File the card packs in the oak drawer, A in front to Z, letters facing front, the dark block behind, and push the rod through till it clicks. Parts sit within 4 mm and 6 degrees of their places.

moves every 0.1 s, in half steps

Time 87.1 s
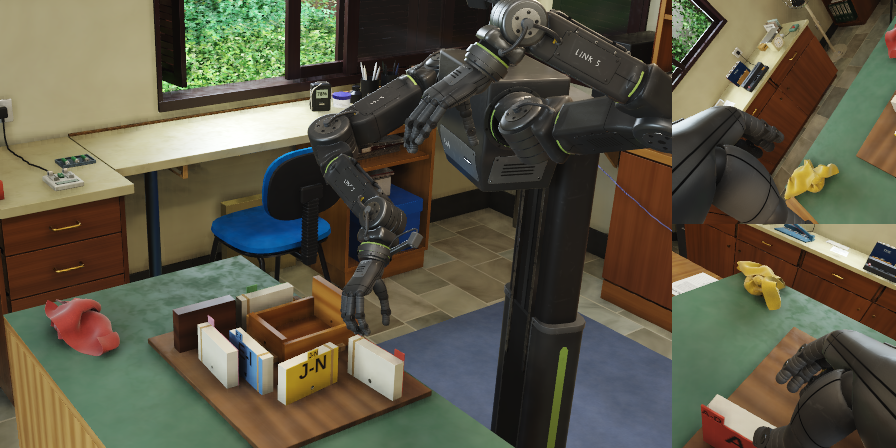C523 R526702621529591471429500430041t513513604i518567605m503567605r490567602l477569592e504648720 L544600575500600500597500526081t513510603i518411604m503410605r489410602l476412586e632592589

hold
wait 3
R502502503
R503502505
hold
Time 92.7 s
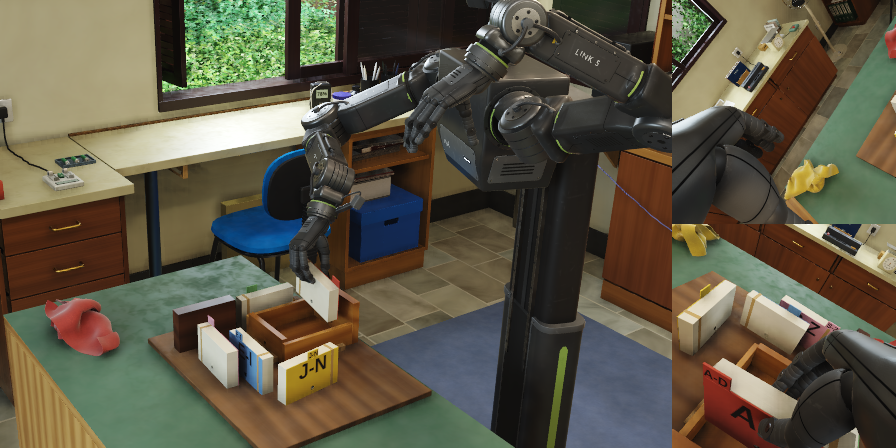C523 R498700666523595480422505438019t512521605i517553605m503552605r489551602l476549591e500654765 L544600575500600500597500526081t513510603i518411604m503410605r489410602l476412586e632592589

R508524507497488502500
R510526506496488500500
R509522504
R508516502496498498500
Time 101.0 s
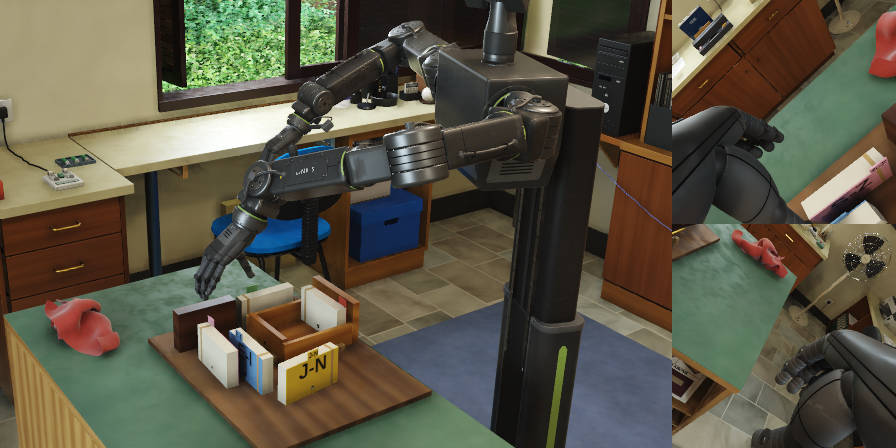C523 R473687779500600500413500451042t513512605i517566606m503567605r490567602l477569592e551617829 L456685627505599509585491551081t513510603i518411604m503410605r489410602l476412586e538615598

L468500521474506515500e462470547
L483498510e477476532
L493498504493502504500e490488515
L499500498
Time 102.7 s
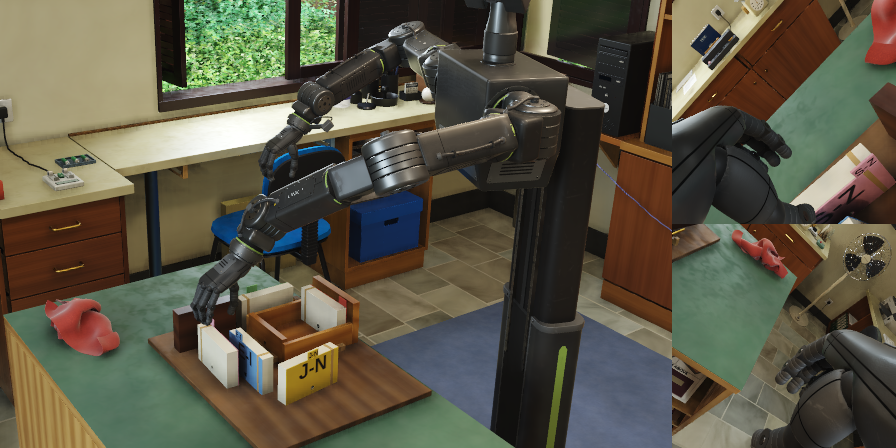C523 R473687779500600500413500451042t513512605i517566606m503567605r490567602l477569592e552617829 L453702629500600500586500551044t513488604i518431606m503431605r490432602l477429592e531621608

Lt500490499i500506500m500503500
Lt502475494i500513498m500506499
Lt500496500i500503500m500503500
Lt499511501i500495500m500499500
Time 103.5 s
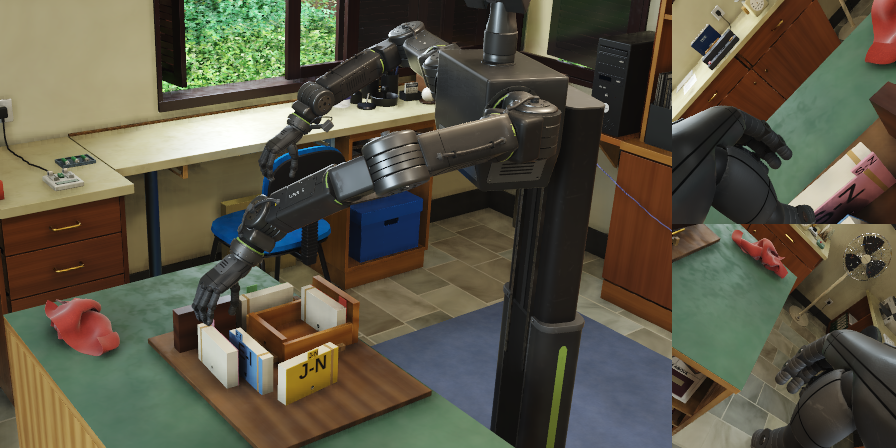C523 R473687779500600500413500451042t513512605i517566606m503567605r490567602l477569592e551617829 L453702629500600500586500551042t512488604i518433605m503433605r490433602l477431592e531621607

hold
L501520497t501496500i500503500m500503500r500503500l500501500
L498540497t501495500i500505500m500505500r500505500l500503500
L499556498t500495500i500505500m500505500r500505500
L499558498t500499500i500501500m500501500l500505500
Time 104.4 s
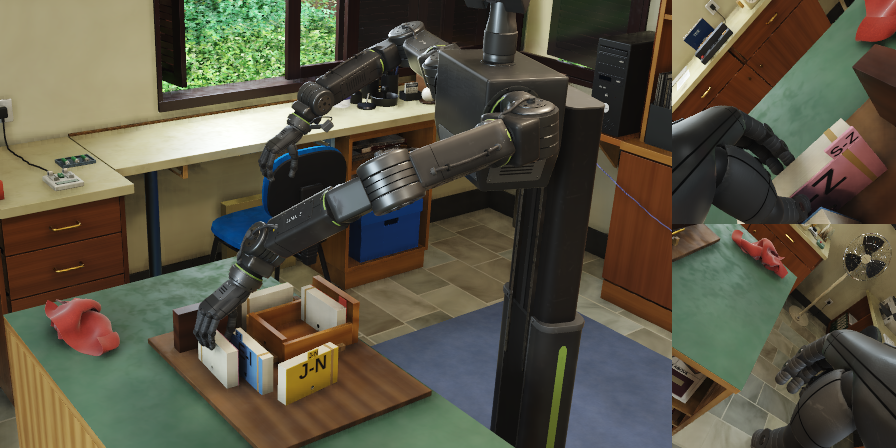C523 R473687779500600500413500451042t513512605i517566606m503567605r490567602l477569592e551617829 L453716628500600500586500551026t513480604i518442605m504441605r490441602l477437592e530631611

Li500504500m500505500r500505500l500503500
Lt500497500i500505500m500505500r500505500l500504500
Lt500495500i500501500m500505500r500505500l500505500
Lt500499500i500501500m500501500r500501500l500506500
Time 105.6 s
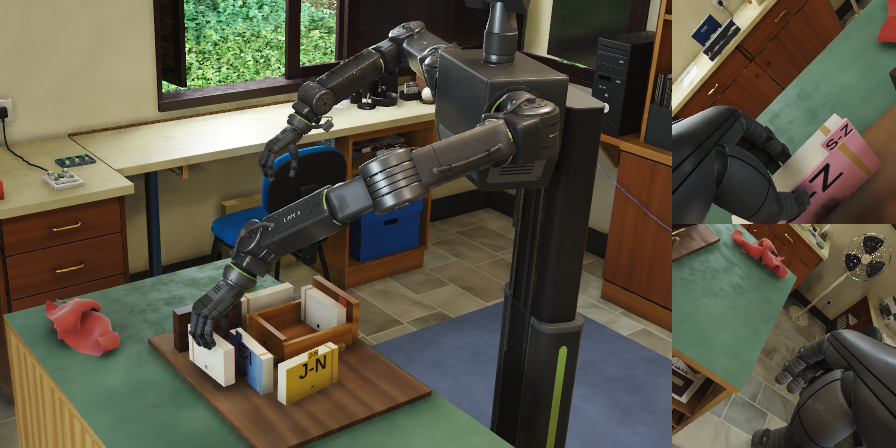C523 R473687779500600500413500451042t513512605i517566606m503567605r490567602l477569592e552617829 L450713622500600500584500554019t514477604i517445605m503446605r489447602l476449591e530630610

L499522489
L502520496
L504514500
hold
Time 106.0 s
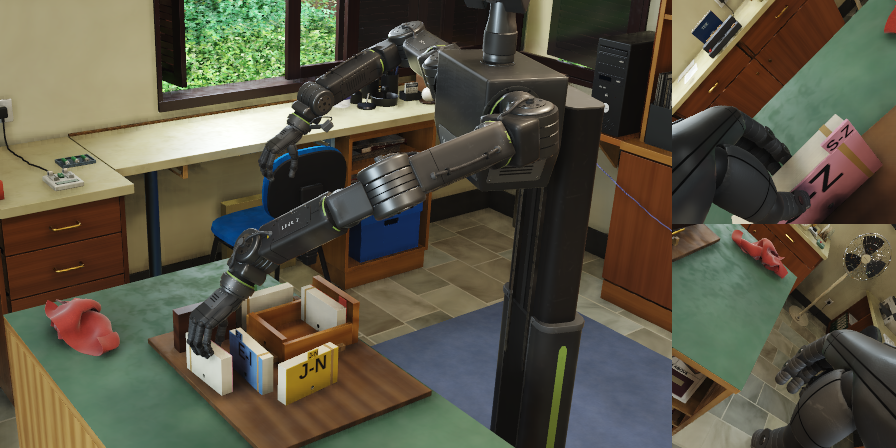C523 R473687779500600500413500451042t513512605i517566606m503567605r490567602l477569592e552617829 L450716621500600500584500554019t514477604i517445605m503446605r489447602l476449591e530633611

hold
L502500499t499483495r501503499
hold
Lt499487496i500508498m500504499r500502499
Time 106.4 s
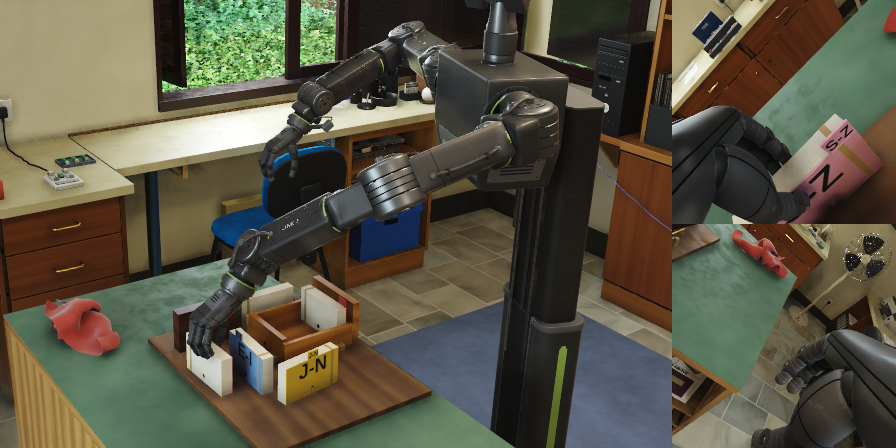C523 R473687779500600500413500451042t513512605i517566606m503567605r490567602l477569592e552617829 L450716621500600500584501554019t513477604i517445605m503446605r490447602l476449591e530633611

L502492499t500495499i500503500m500501500r500501500
L503478498t501500500i500499500m500499500r500499500
L503454498t500501500i500499500m500499500r500499500l500498500e503464485
L507434501499498498500t500499500i500501500m500501500r500501500l500499500e503448482
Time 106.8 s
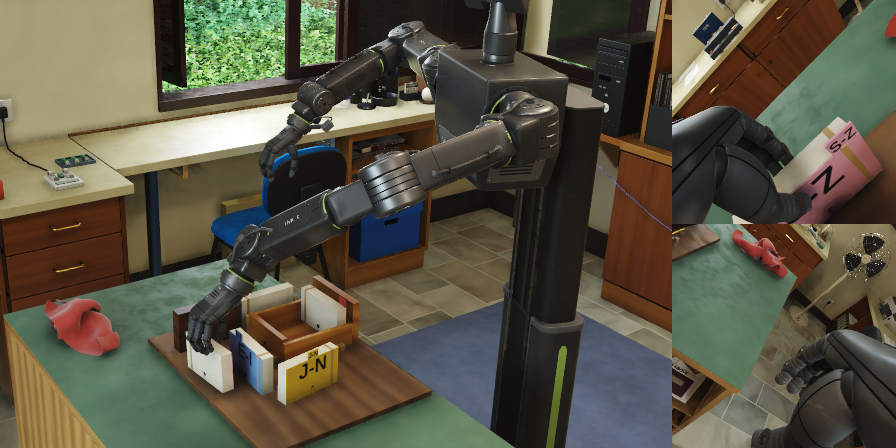C523 R473687779500600500413500451042t513512605i517566606m503567605r490567602l477569592e552617829 L449713621499600499584501554022t514479605i517443606m503444605r490446602l476449591e530630610

L531434505488496491500t500499500i500500499m500500499r499500500e503442485
L557446511474494483500t500505500i500495500m500494500r500492500l500490500e499442494
L580470514462492473500t499510500i500489500m500488500r500487500l501486501e492450509
L588488517457492469500l500487500e483464523
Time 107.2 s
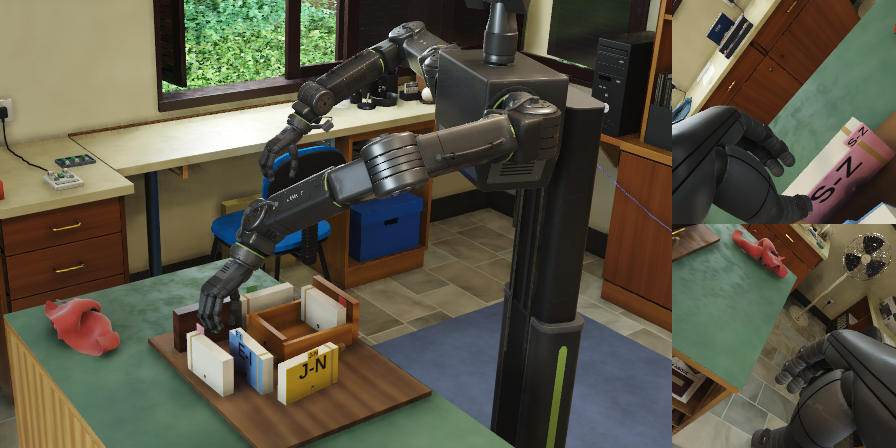C523 R473687779500600500413500451042t513512605i517566606m503567605r490567602l477569592e552617829 L457703622507599488582501557031t513482605i517439606m503439605r489439603l476439592e530621608

L577498514464492472500r500494500l500492500
L559502510474494478500
L534502504485496486500
hold
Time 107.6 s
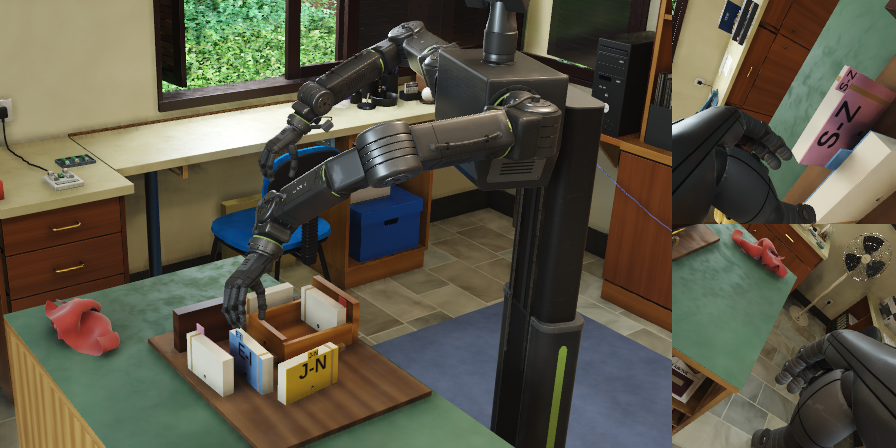C523 R473687779500600500413500451042t513512605i517566606m503567605r490567602l477569592e551617829 L468702624521593471580501559042t513488605i517433606m503433605r489433603l476431592e528619612

hold
hold
hold
L503522501
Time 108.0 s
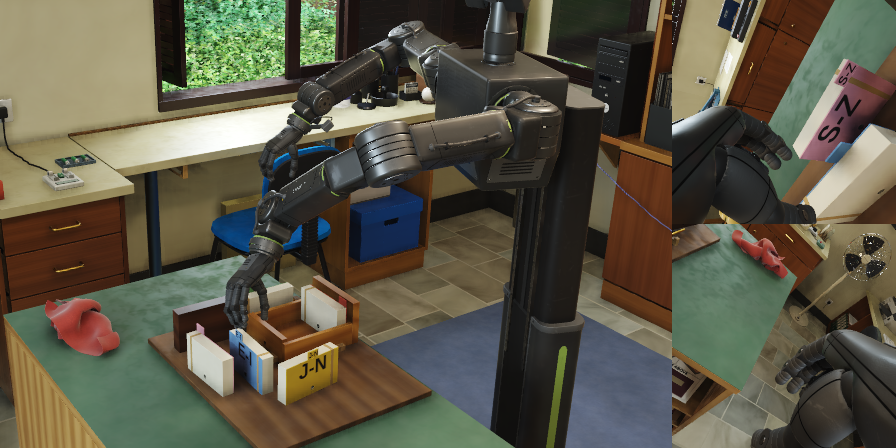C523 R473687779500600500413500451042t513512605i517566606m503567605r490567602l477569592e551617829 L469702624522593470580500560042t513488605i517433606m503433605r489433603l476431592e528619612

L501542502t500498500i500503500m500503500r500502500l501502500
L501558502t500494500m500501500l501503500
L501560502t500497500m500502500r500503500l500501500
L503556498t500497500i500502500r500503500l500503500
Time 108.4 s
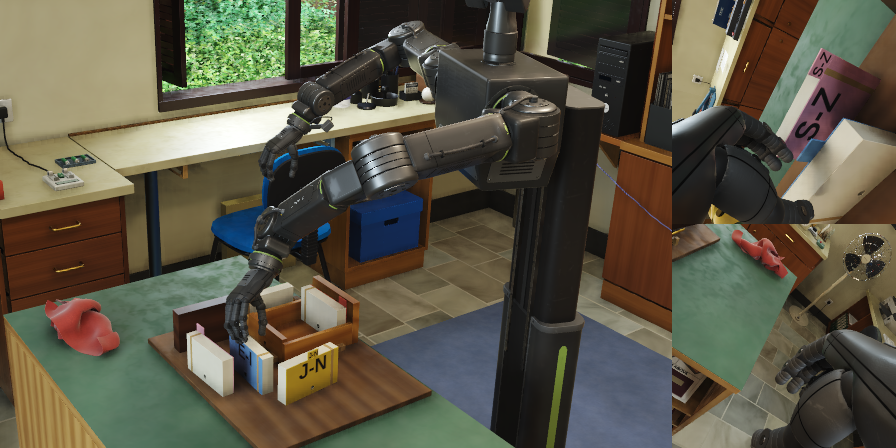C523 R473687779500600500413500451042t513512605i517566606m503567605r490567602l477569592e551617829 L468711624523593470580500560036t513484605i517436606m503435605r489436603l477433592e527625614

L504546500t500492498i500506499m500504499e495522515
L503530498t500498500i500502500m500501500
L502514499499502503500t500502500m500501500
hold
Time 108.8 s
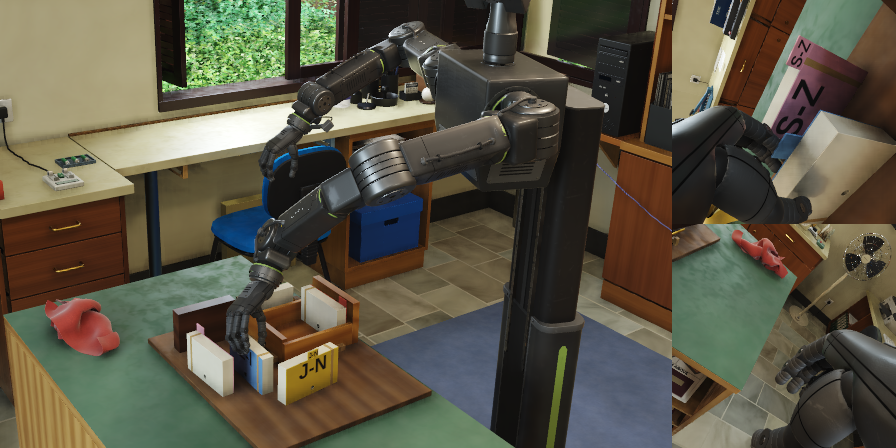C523 R473687779500600500413500451042t513512605i517566606m503567605r490567602l477569592e552617829 L469716624522593470580500560031t513482604i517439606m503437605r489438603l477436592e526628616

Lt500498500i500503500m500502500r500504499l500502500
Lt500496500i500506500m500504500r500506499l500504500
Lt500496500i500506500m500504500l500504500
Lt500496500i500506500m500504500r500505500l500505500
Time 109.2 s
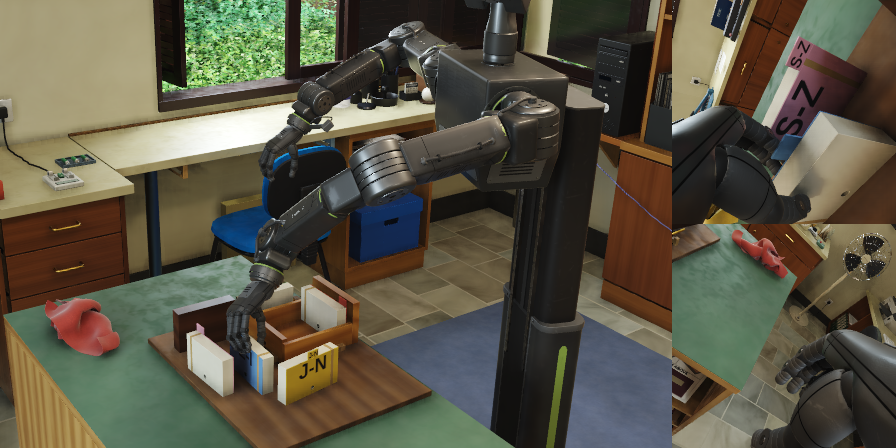C523 R473687779500600500413500451042t513512605i517566606m503567605r490567602l477569592e551617829 L468716624522593469581501559024t513479604i517444606m503441605r489443602l477440592e526628616

Lt500496500i500507499m500504500r500504500l500505500
Lt500501500i500501499m500504500r500504500l500505500
Lm500504500r500499500l500505500
Lm500505501l500506500
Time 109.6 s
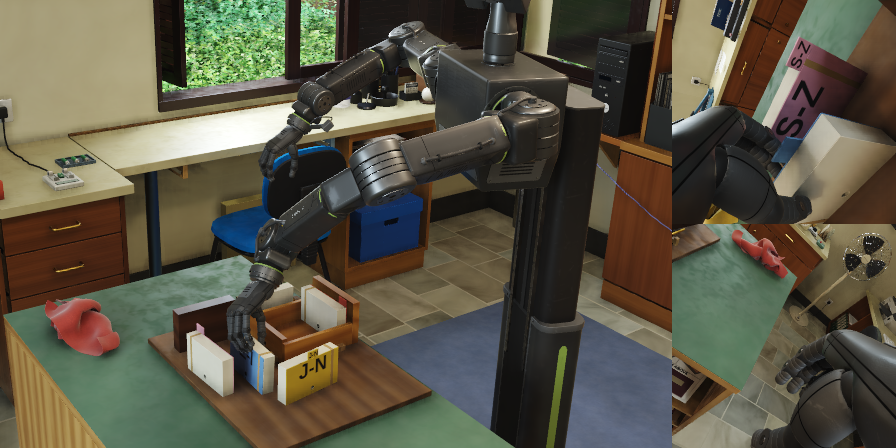C523 R473687779500600500413500451042t513512605i517566606m503567605r490567602l477569592e551617829 L468716624522593469581501559023t513481605i517445605m503446605r489445602l477446592e526628616

Lt500498500m501500500r501500500l500504500
Lt501491498i500503499m500501499l500501500
Lt501484496i500506499m500502498r500501500
Lt501481495i500509498m500505498r500502499
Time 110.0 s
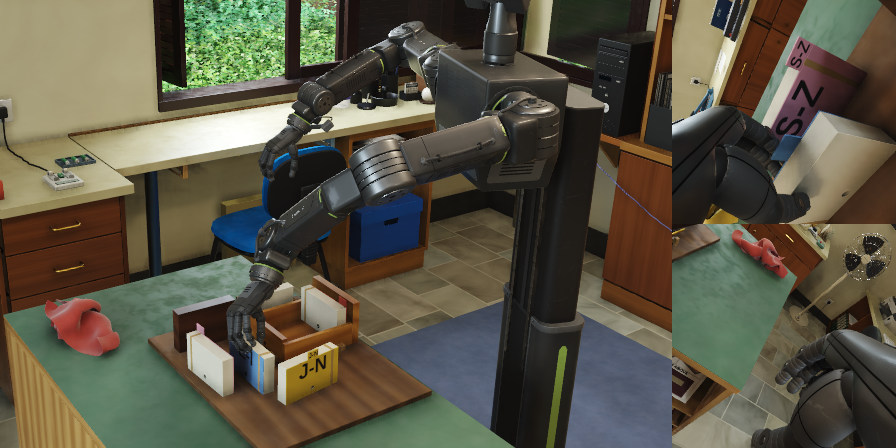C523 R473687779500600500413500451042t513512605i517566606m503567605r490567602l477569592e551617829 L469716624522593469581501559020t513477604i517445605m503445605r490445602l477448592e526628616

L503496498t501483495r500503499
L503476498i500511496m500507497l500501500
L502446499r500502500
L502408499
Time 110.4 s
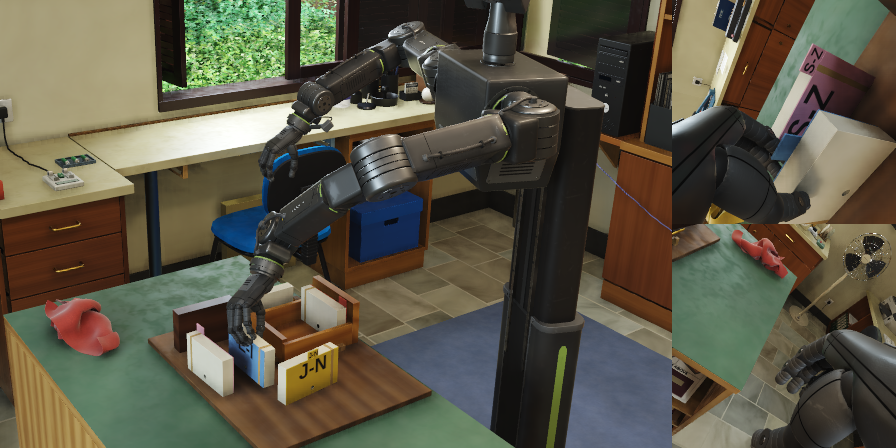C523 R473687779500600500413500451042t513512605i517566606m503567605r490567602l477569592e552617829 L468711624521593469581501559019t513477604i518446605m503446605r490446602l477449592e527626615

L503380501500502500500t500483495i499510497e515414470
L507374505502512499500e521410468
L512390514502528499500e527416466
L521428525502552499500e536434459
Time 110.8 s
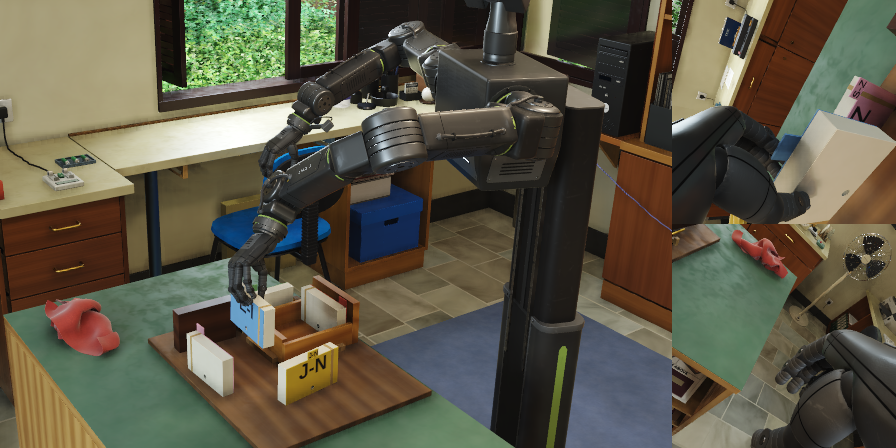C523 R473687779500600500413500451042t513512605i517566606m503567605r490567602l477569592e551617829 L469690626518593468586501551019t513477604i517446605m503446605r490446602l477449592e530612609

L528462533501574502500e542452453
L533488541503588501500e551482441
L535498542505596501500e564516427
L536500544505598501500e569526426
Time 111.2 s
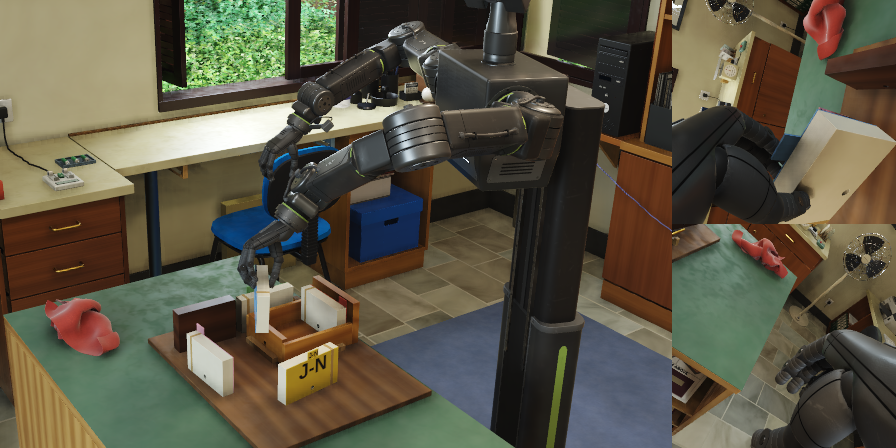C523 R473687779500600500413500451042t513512605i517566606m503567605r490567602l477569592e551617829 L474687633499594465600501501019t513477604i517446605m503446605r490446602l477449592e538608599

L535502542505600501500e570522433
L535502542505600501500e559512450
L534504543506600499500e554504458
L534502543506600499500e538492474
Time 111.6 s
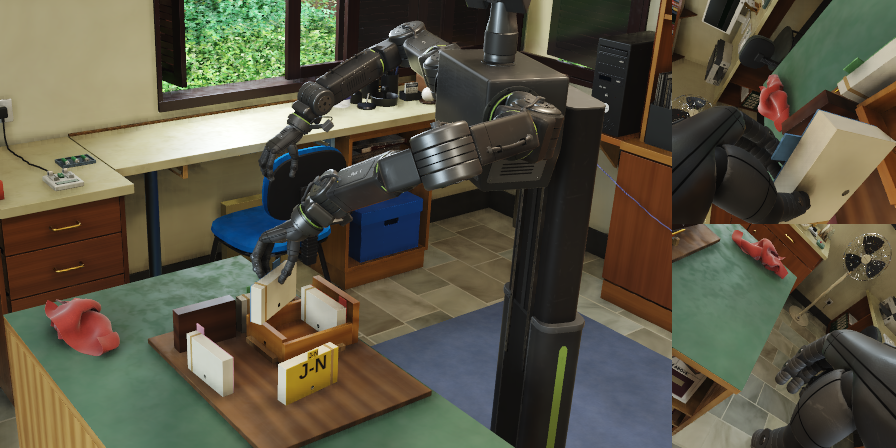C523 R473687779500600500413500451042t513512605i517566606m503567605r490567602l477569592e551617829 L479688640481594473583501444019t513477604i517446605m503446605r490446602l477449592e549611590

L533502541506596499500e523480487
L525500532506578499500e505462501
L518500524504558500500e486448520
L513502518504544500500t499483495m501506498r500502499e471434535
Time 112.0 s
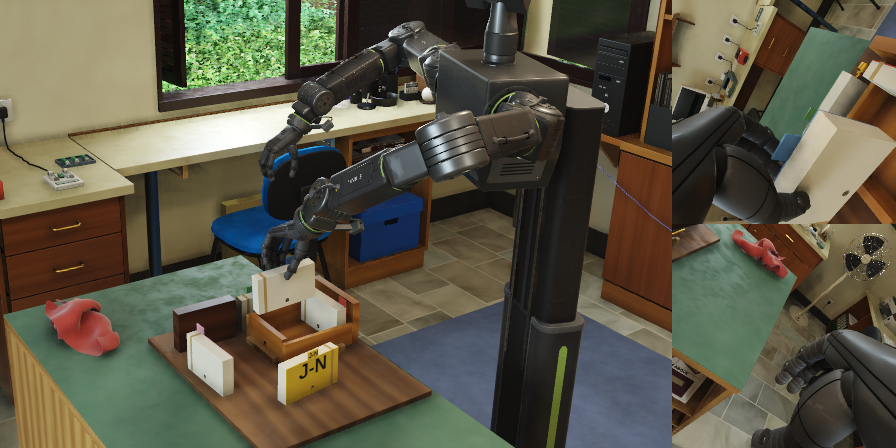C523 R473687779500600500413500451042t513512605i517566606m503567605r490567602l477569592e551617829 L482688646472595486550502413019t513477604i517446605m503446605r490446602l477449592e551607589

L511502515502538499500e476448530
L511500515502536499500e498500501
L516502523502548499500e521566472
L525502532503570498500e528606464
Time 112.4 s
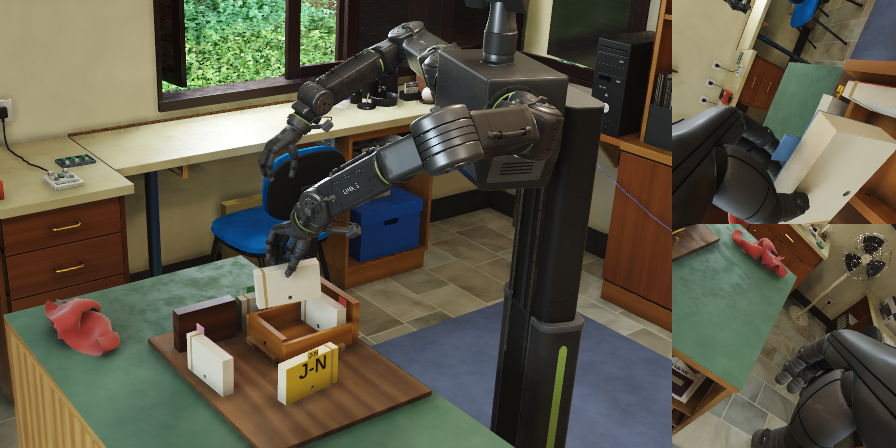C523 R473687779500600500413500451042t513512605i517566606m503567605r490567602l477569592e551617829 L484688650471595494526502404019t513477604i517446605m504446605r489447601l477449592e549606590

L530500533503588498500e509602483
Re497498499 L530500536504598495500e483576507
L528500541504600495500e461554529
L526500545501600495500e443538546
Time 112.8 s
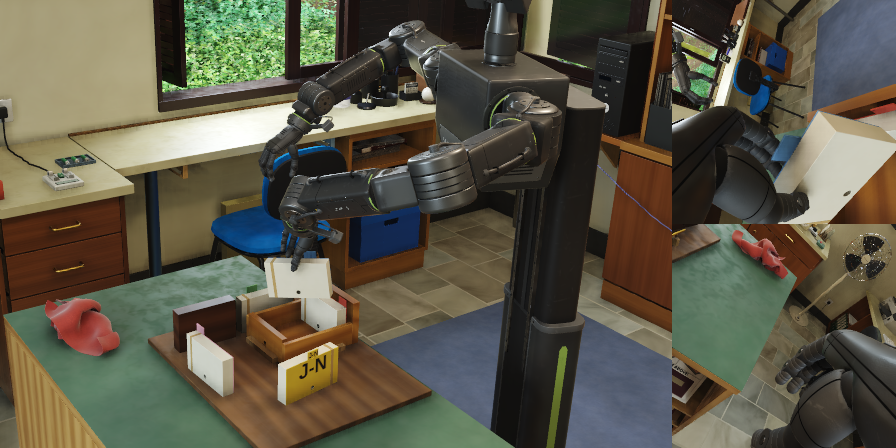C523 R473687778500600500413500451042t513512605i517566606m503567605r490567602l477569592e551617828 L489688657475596512470504405019t512477604i517446605m504446605r489447601l477449592e548621590

L526502545501598495500e436524557
L526504541500594496500e433508564
L522518531501576497500e443508558
L516544521499550498500r501500500e460518546
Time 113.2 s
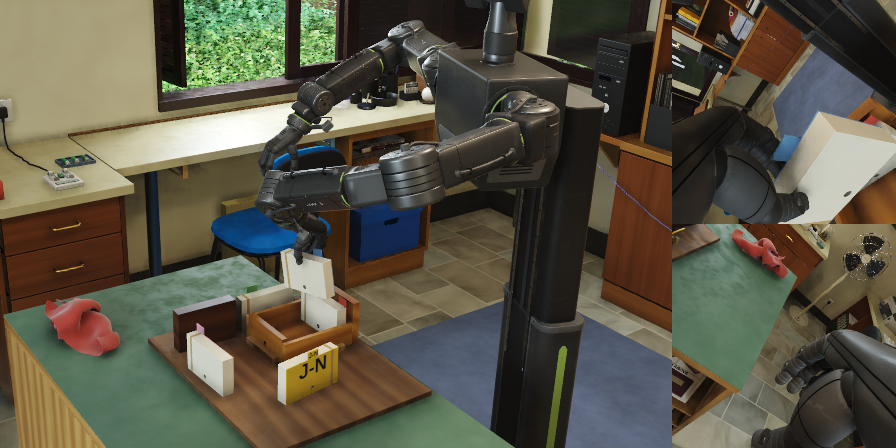C523 R473687779500600500413500451042t513512605i517566606m503567605r490567602l477569592e551617828 L493690664486596523426505433019t512477604i517446605m504445605r490447601l477449592e537624600

L510560510497526499500e475526533
L505564501e487530521
L503548498e494522513
L503526498500500500500e497510506
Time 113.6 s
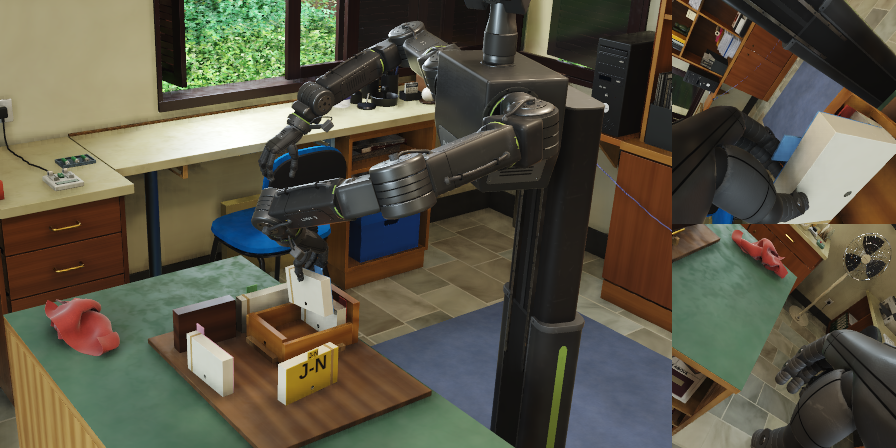C523 R473687779500600500413500451042t513512605i517566606m503567605r490567602l477569592e551617829 L493699665488597523422505438019t512477604i517446605m504445605r490447601l477449592e534629604

hold
hold
hold
L503502498
L503512498504502502500
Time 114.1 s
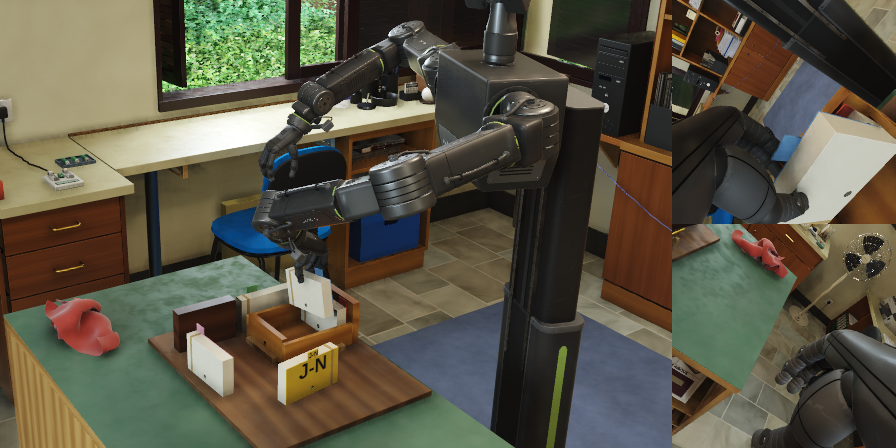C523 R473687779500600500413500451042t513512605i517566606m503567605r490567602l477569592e551617829 L494700665488597523422505438019t512477604i517446605m504445605r490447601l477449592e534630605

L506522499506504503500
L504524502
L503520505t502483495i500511497m500507497r499500501
L500514504504500502500
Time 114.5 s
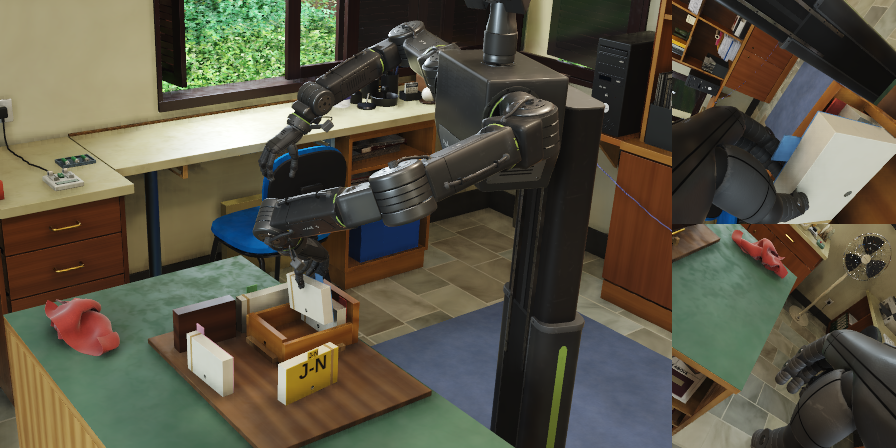C523 R473687779500600500413500451042t513512605i517566606m503567605r490567602l477569592e551617829 L494703666488596526420506440019t512477604i517446605m504445605r490447602l477449592e534633605

L501512502505500504500
L504514495510500506500r500502500
L506516490514500504500
L505522485519498501500
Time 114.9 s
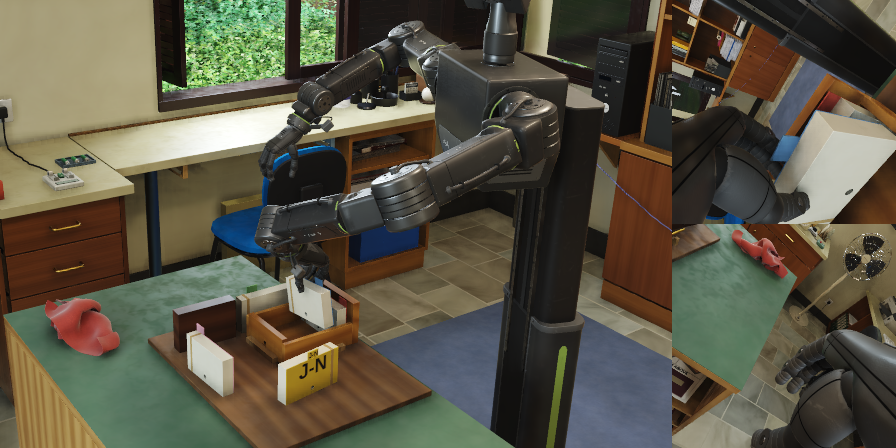C523 R473687779500600500413500451042t513512605i517566606m503567605r490567602l477569592e551617829 L494706666485594531420507440019t513477604i518446605m504446605r489448602l477449592e536635604

L503530485520498498500
L500534484520500491500r500502499
L498534488519500485500
L505530497517500481500
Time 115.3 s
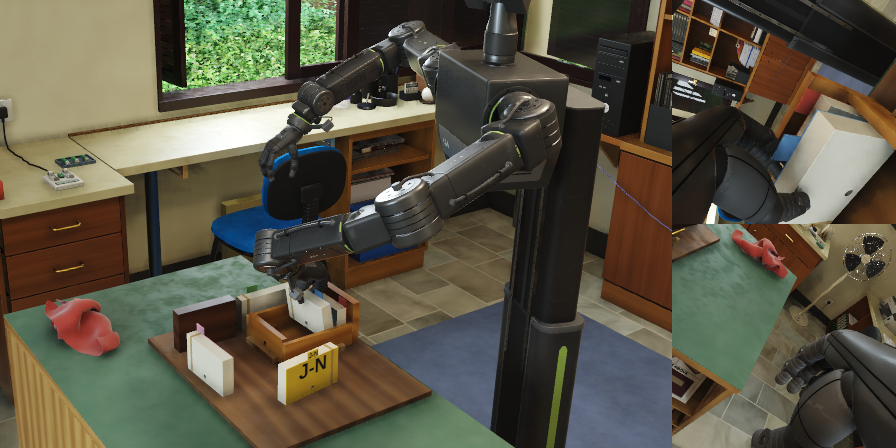C523 R473687779500600500413500451042t513512605i517566606m503567605r490567602l477569592e551617829 L494711664490590542421518441019t513478604i518446605m504446605r489448602l477449592e537642605

L513524506512500481500e492524526
L516518507509500488500e494514517
L512512505
hold
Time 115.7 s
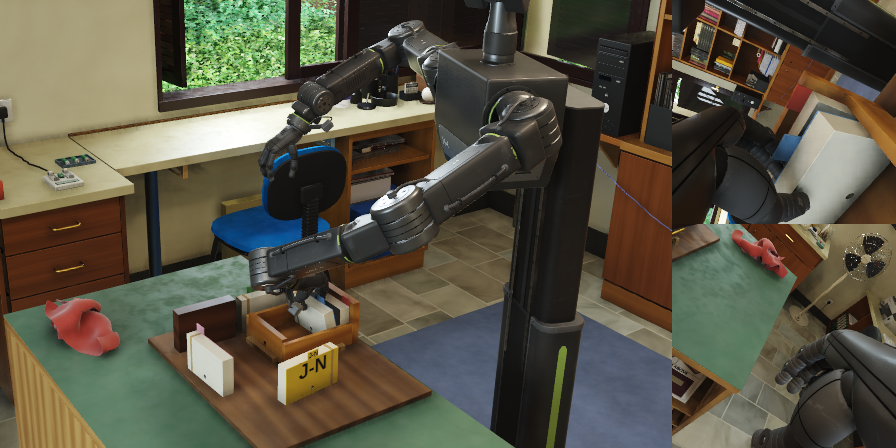C523 R473687779500600500413500451042t513512605i517566606m503567605r490567602l477569592e551616828 L495714665497588548423529443019t513478604i518447605m504446605r489448602l477449592e536646609

hold
Lr501500500
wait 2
L501504497t501491498i500505498m500504498
Lt500501500i500501500m500501500r499500500
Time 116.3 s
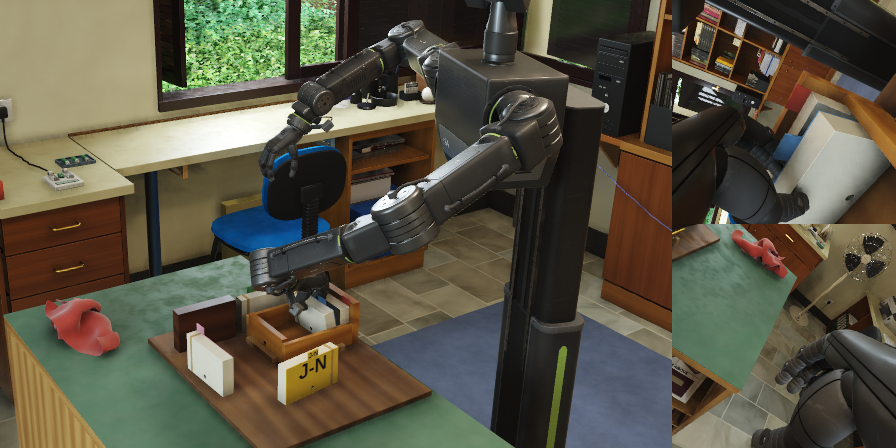C523 R473687779500600500413500451042t513512605i517566606m503567605r490567602l477569592e551616828 L495714665497588548423529443020t512478604i518446605m504445605r490448602l477449592e536646609

L500502496i500499500m500499500r500499500l500499500
L498496497t500501500i500499500m500498500r500498500l500498500
L497486495498500501500t500502500i500498500m500498500r500497500l500497500
L497472495496500505500t500499500i500501500m500501500r500499500l500499500
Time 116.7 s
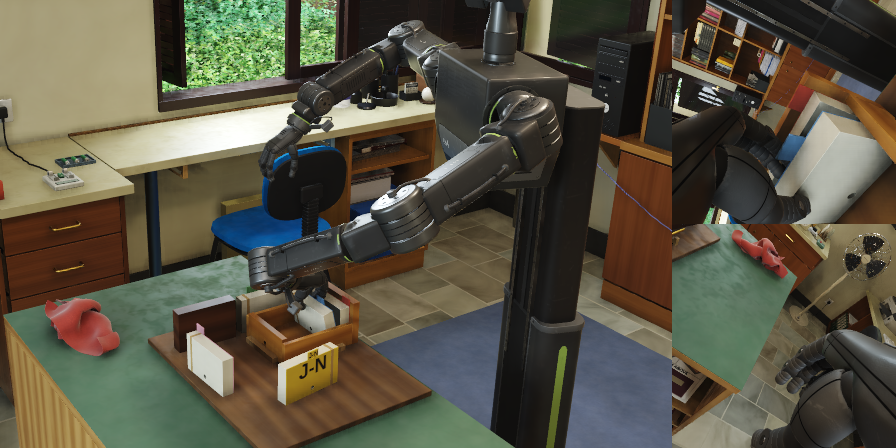C523 R473687779500600500413500451042t513512605i517566606m503567605r490567602l477569592e551616828 L495713665497588547423528442024t512480604i518444606m503443605r490446601l477447592e536646609

L499454494488500516500t500505500i500494500m500495500r500494500l500494500
L502444492479494524500t500502500i500497500m500497500r500495501l500493500
L503446473471476521500t500507500i500492500m500492500r500491501l499487500e528422436
L506460450467454510500t500506500i500493500m500493500r500491500l500489500
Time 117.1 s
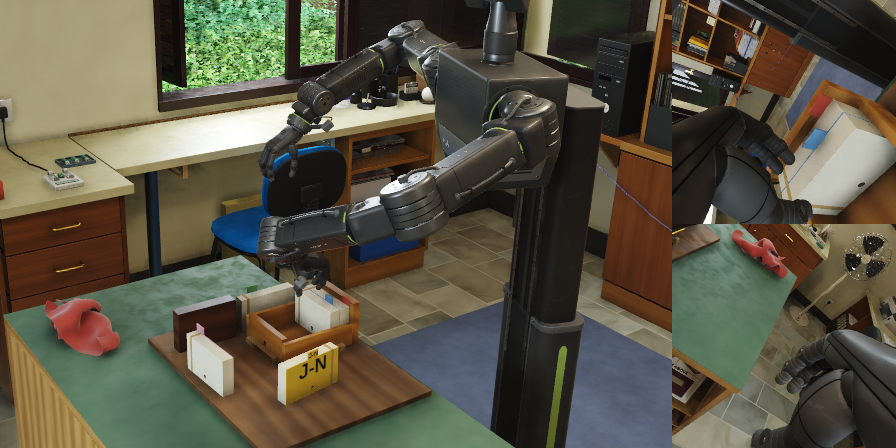C523 R473687779500600500413500451042t513512605i517566606m503567605r490567602l477569592e551616828 L494704662483593534426511434035t512485605i518438606m503437605r490438602l476436592e539637601

L506478430471434494500
L505490416475422480500r500497500
L506498409481414471500e551464452
L505500407485412469500e551464457
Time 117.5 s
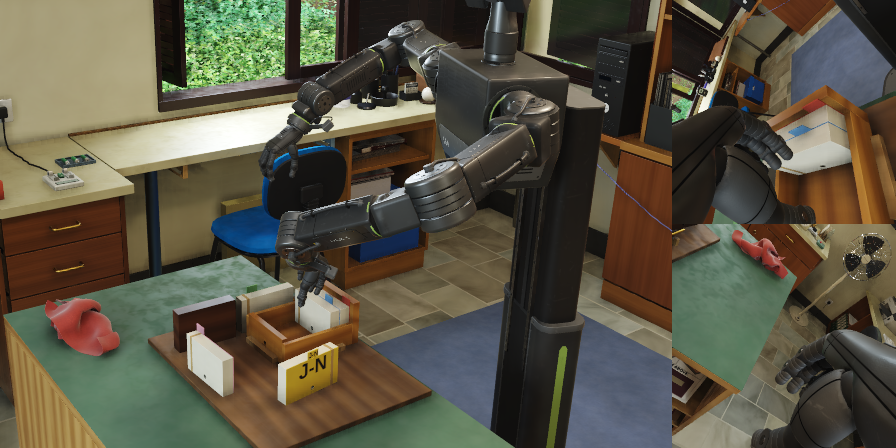C523 R473687779500600500413500451042t513512605i517566606m503567605r490567602l477569592e551616828 L495702647484598511465505406042t512488605i518434606m503433605r490433602l476432592e548629591

L505502407488412467500e550468462
L502502407493412467500e544470468
L501500405499412466500
L503500404504412466500
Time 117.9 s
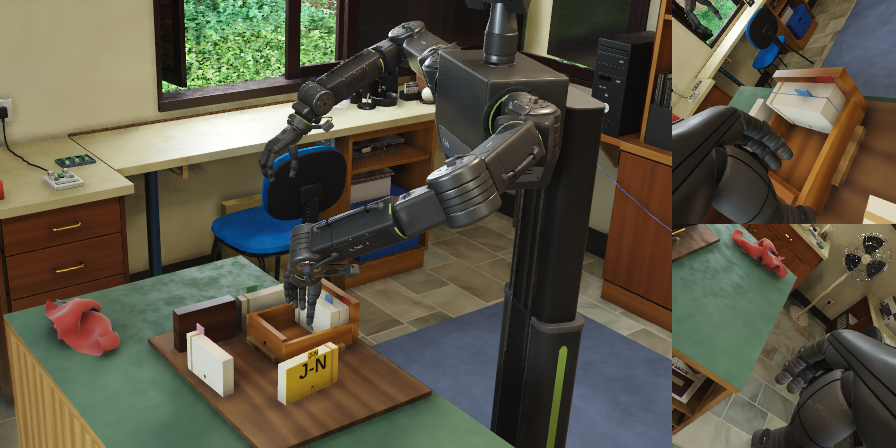C523 R473687779500600500413500451042t513512605i517566606m503567605r490567602l477569592e551617828 L495702630501600503519503402042t512488605i518434606m503433605r490433602l476432592e556624585

L503500408507416468500
L504502417509424472500
L504504434509440479500
L503504452505458485500
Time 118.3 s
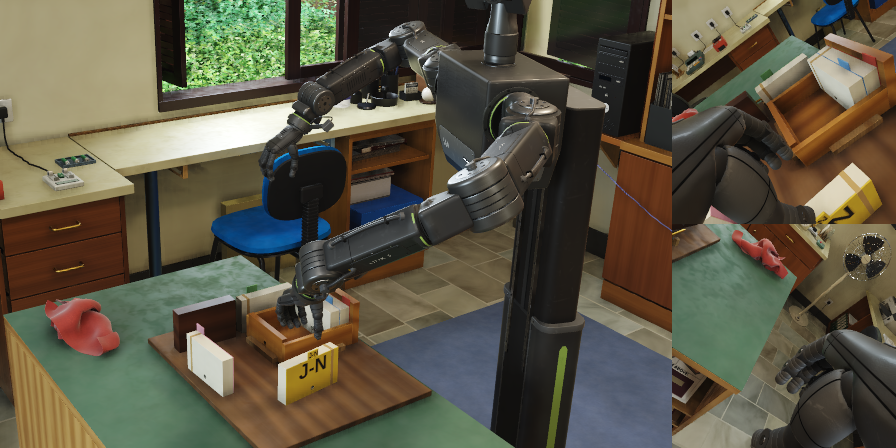C523 R473687779500600500413500451042t513512605i517566606m503567605r490567602l477569592e551617829 L496702616514598512559501419042t512488605i518434606m503433605r490433602l476432592e564623581

L503502473502478492500
hold
hold
L501502502500500500500
hold
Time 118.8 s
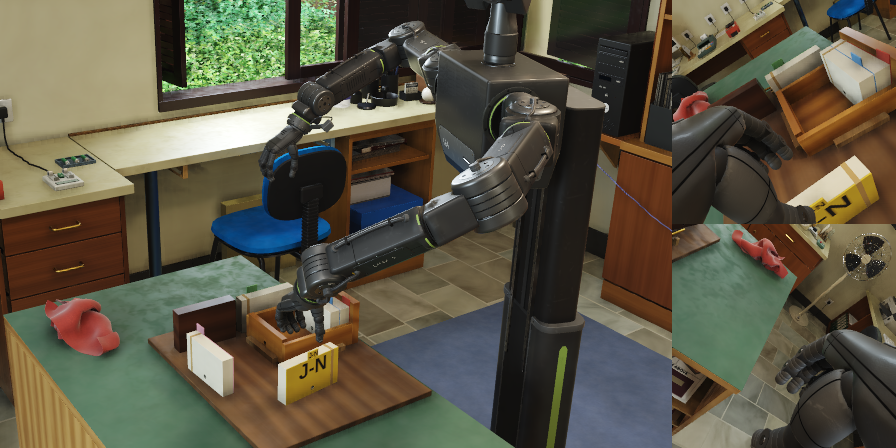C523 R473687779500600500413500451042t513512605i517566606m503567605r490567602l477569592e551617828 L496702614516598514564500423042t512488605i518434606m503433605r490433602l476432592e565623580

L503504501
L502520499
L503540501t501497500i500502500m500502500r500502500l500502500
L501556502t501494500i500503500
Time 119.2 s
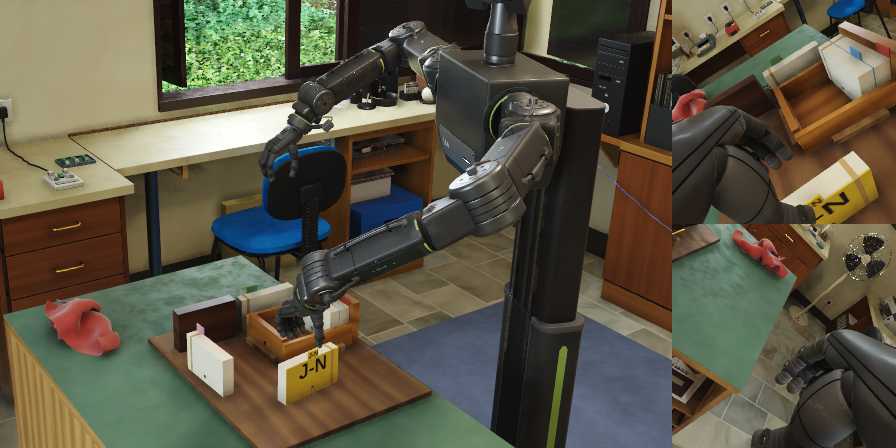C523 R473687779500600500413500451042t513512605i517566606m503567605r490567602l477569592e551617828 L496706614516598514564500423040t512487605i518435606m503434605r490434602l476433592e564625581

L503560501t500497500m500502500r500502500l500501500
L502556499t500497500i500502500r500503500l500502500
L502546499t500491498i500506499m500504499
L503530501t500498500i500502500m500501500
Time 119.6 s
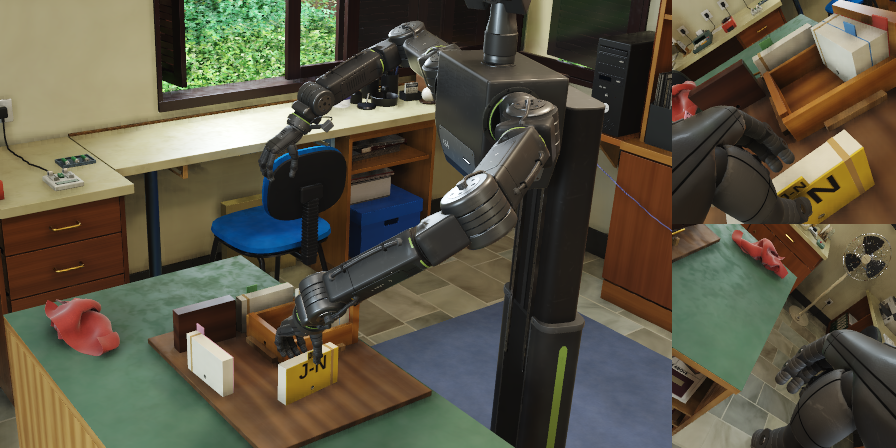C523 R473687779500600500413500451042t513512605i517566606m503567605r490567602l477569592e551617828 L496715614516598514564500423029t513480604i518440605m503438605r490437602l476435592e562631582

Lt500502500m500501500
Li500498500
L502502499t500499500i500503500m500503500r500503500l500502500
L502502499t500496500i500505500m500505500r500505500l500504500
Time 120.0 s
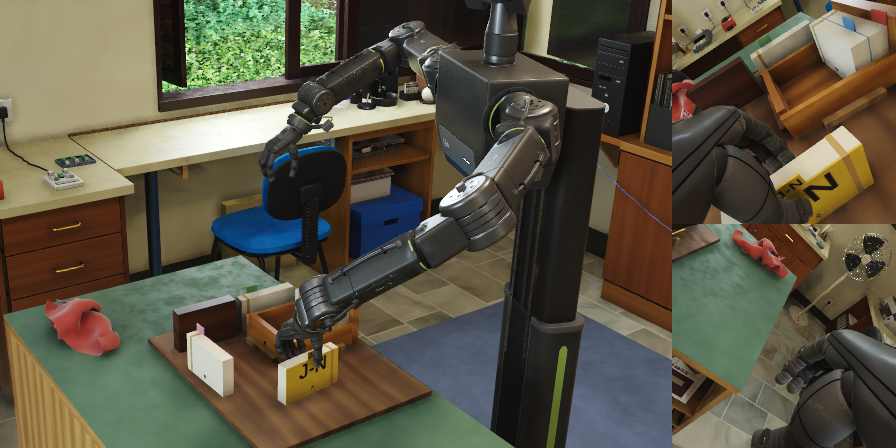C523 R473687779500600500413500451042t513512605i517566606m503567605r490567602l477569592e551617829 L496716615516598514564500423030t513482604i518440605m503439605r490439602l476436592e562632583

Li500505500m500505500r500505500l501504500
Lt500496500i500506500m500505500r500505500l501505500
Lt500497500i500506500m500505500r500505500l500504500
Lt500501500i500501500m500505500r500505500l500505500
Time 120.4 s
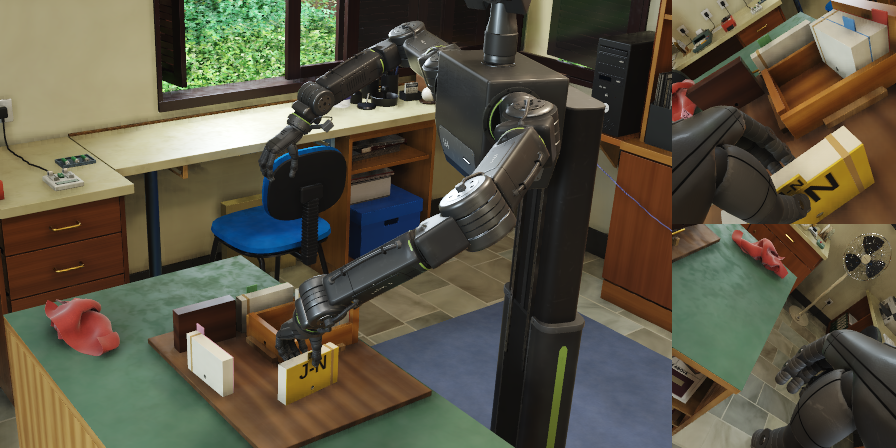C523 R473687779500600500413500451042t513512605i517566606m503567605r490567602l477569592e551617828 L496716615516598514564500423021t513479605i518445606m503445605r490446602l477442592e562632583

Li500499499m500505500r500505500l500505500
Lt500494499i499505499m500500499r500506500l500508500
Lt501486497i499509498m500500499r500502499
Lt502480494i499511497m500502498r500503499
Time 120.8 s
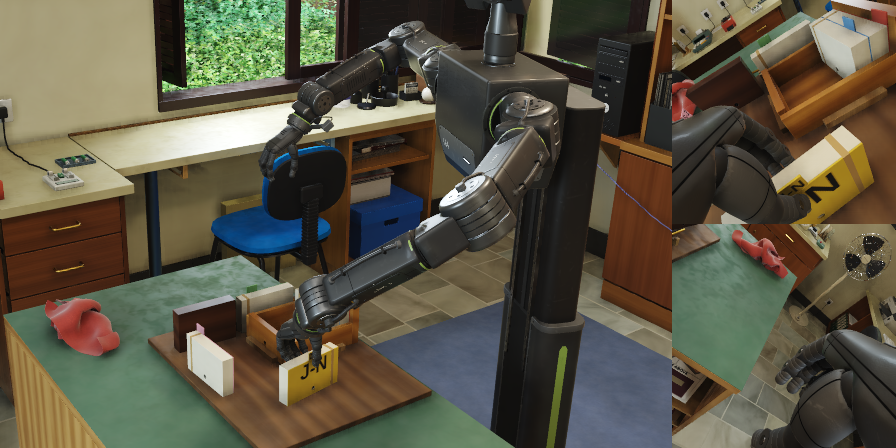C523 R473687779500600500413500451042t513512605i517566606m503567605r490567602l477569592e551617828 L496716615516598514564500423020t513479604i517446606m503446605r489448603l477450592e562632583

Lt501480494m500504498
Li500511497m500504499
Lt501482495
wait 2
L501502502
hold
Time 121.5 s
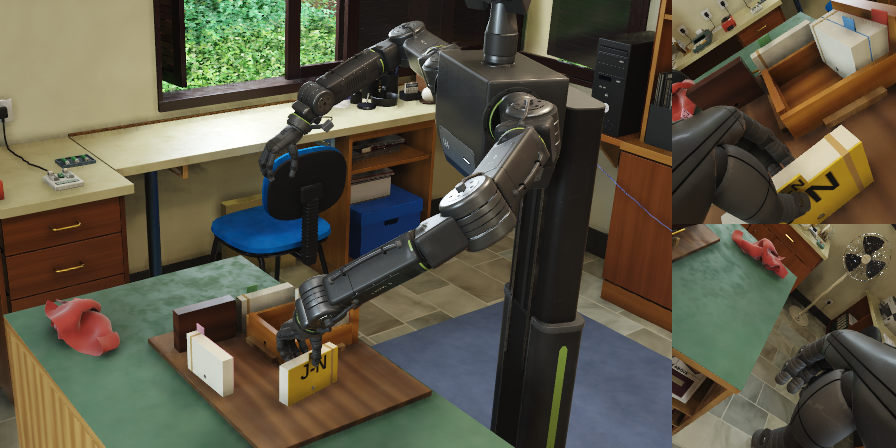C523 R473687779500600500413500451042t513512605i517566606m503567605r490567602l477569592e551617828 L496716615516598514564500423019t513478604i518447606m503447605r489449603l477450592e562632583

hold
hold
L503480501
L503452501
L502412499
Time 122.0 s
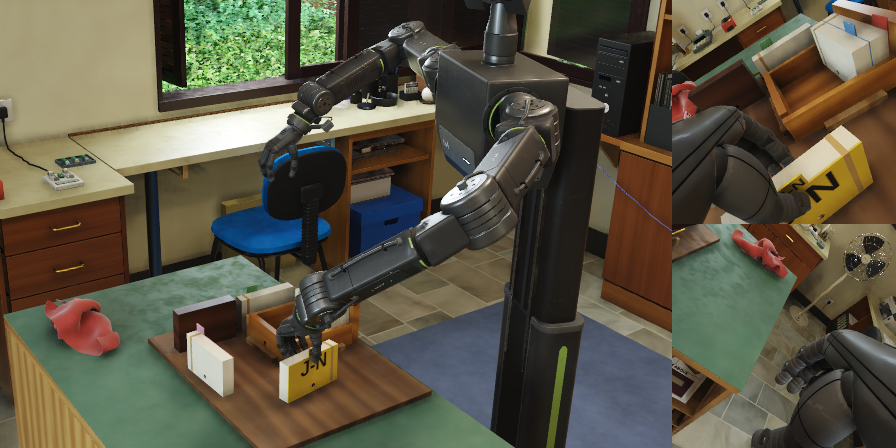C523 R473687779500600500413500451042t513512605i517566606m503567605r490567602l477569592e551617828 L496713615516598513564500423019t513478604i518446606m503447605r489449603l477450592e563630582

L503386501500498500500e530436480
L501378511502490499500e531430482
Re499496498 L499390523502478499500t499482495i500512496e530432488
L496424546502456496500e521442493
